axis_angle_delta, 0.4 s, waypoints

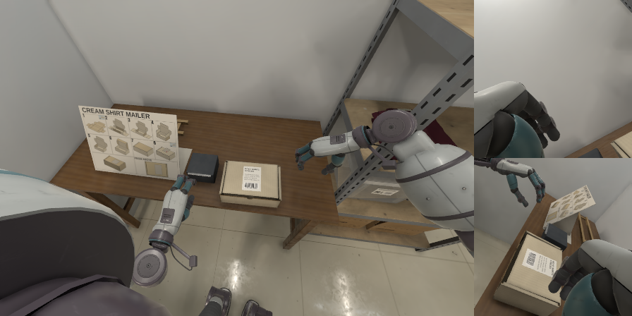R 533 -110 209, 0 5 -100, -4 100 5, 60, tips 21 18 154, 30 98 155, 6 98 155. L 328 275 161, 76 13 -64, -62 -17 -77, 38, tips 22 -29 154, 30 -87 155, 6 -87 155. Base. Camera 104 24 755, 56 20 -80, 33 -94 0

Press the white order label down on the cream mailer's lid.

done
